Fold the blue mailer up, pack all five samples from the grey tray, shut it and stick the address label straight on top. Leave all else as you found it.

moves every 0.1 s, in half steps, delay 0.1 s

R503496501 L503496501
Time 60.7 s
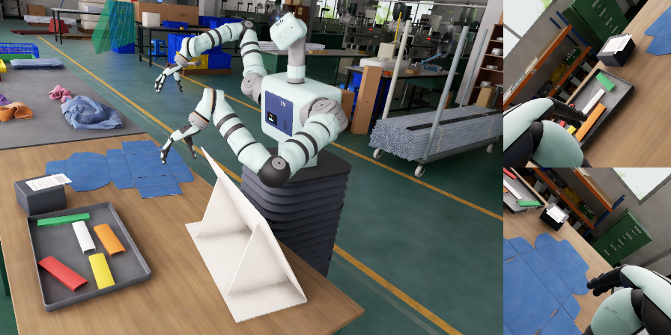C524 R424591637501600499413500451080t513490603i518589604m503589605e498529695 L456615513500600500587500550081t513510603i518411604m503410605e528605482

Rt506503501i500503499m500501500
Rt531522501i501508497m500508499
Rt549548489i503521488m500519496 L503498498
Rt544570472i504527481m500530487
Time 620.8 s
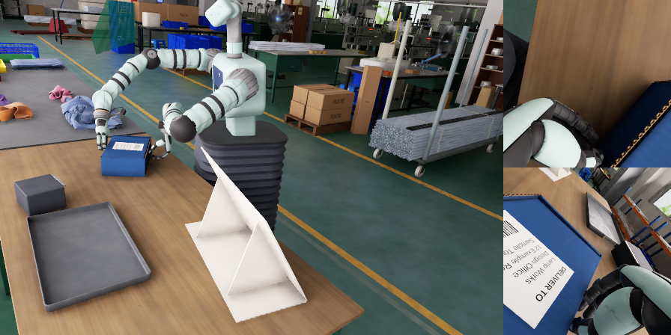C524 R365648601505600499510498401008t513529604i518550605m503550605e395567675 L412653605420560492441420494008t513470604i518449605m503449605e455601543

Lt500510502
Lt500511502
hold
Ri500500501 Lt499512502
hold
R505498502 Lt499512502
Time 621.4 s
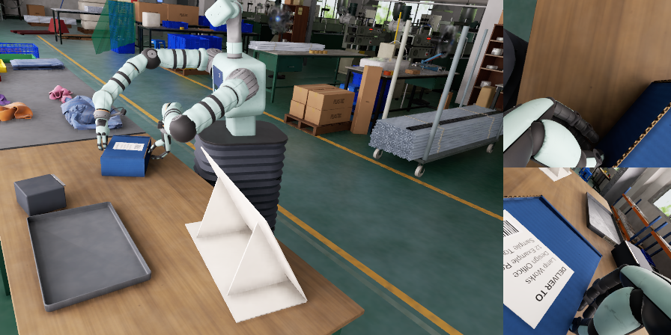C524 R365648601505600498510498401008t513529604i518550605m503550605e395567675 L411653605420560492441420494009t513470604i518449605m503449605e455600543

R500498500 L504496503t500512502
R493496499 L513494502t500512502
R487488501 L519488501
R486480503 L522482499t500501500
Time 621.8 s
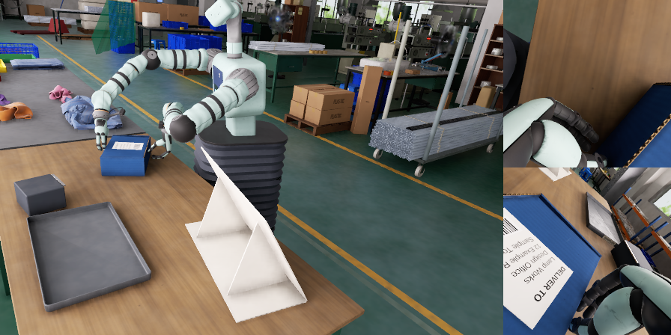C524 R364648601505600499510498401008t513529604i518549606m503550605e395568674 L413653605420559492441420494017t512478606i518449605m503449605e455600543

R487476505 L520476495t500493499
R490472506 L515470494t500491498
R498472513498502501500 L509468492t500492499
R505472518497504502500 L507470492
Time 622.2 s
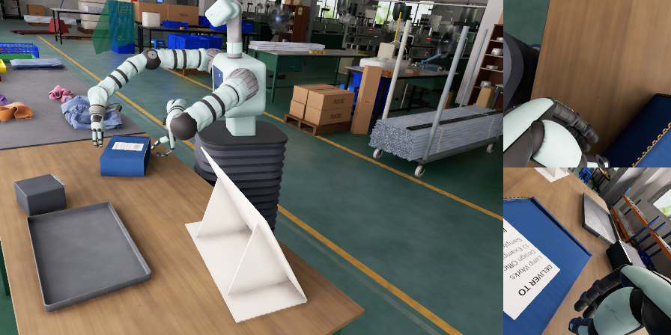C524 R360644601505600499510498401008t513529604i518549606m503550605e395567674 L417648604420559492441420494015t513476605i518449605m503449605e455597540

R508472518497504502500 L504470491
R509470516497502502500 L501468490
R509472516497502502500 L499468489
R507472517498504501500 L499468489e504482491
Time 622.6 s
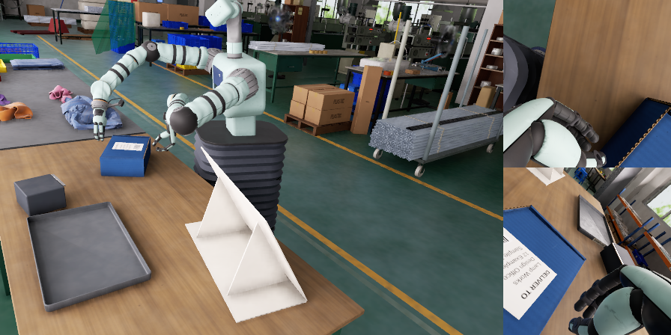C524 R361638605503600496508496400008t513529604i518549606m503550605e393559680 L417642601420559492441420494011t513472605i518449605m503449605e456591538

R507472517498504501500 L500468491
R506472515497502502500 L501470490
R504478511 L501476493
R505484509497502499500 L500482496
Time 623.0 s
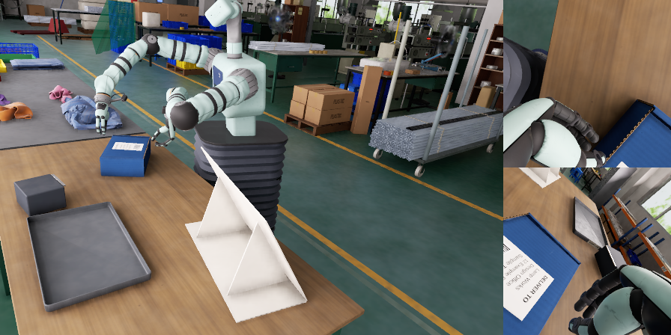C524 R362633608502600494505494400008t513529604i518549606m503550605e393552685 L417635599420560492441420494011t513472605i518449605m503449605e457587535

hold
R502496503500500500500
hold
hold
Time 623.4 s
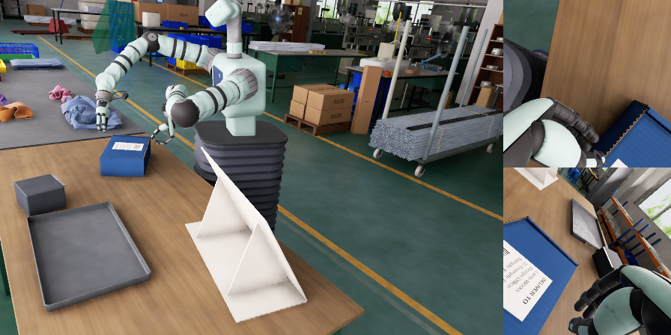C524 R362631609502600493504493400008t513529604i518549606m503550605e392551686 L417634598420560492441420494011t513472605i518449605m503449605e457585535

R508490514498502501500t500497500i500503499m500503500 L501490497t500503500i500497500m500497500
R514482529497504499500t500492500i499508499m500508500 L498482492t500509500i500492500m500492500
R518476540496506500500t500487500i499514500m500513500 L498478488499500498500t500514500i500487500m500487500
R519474547494508501500t500483500i500517500m500517500 L496476484501500497500t500518499i500483500m500483500
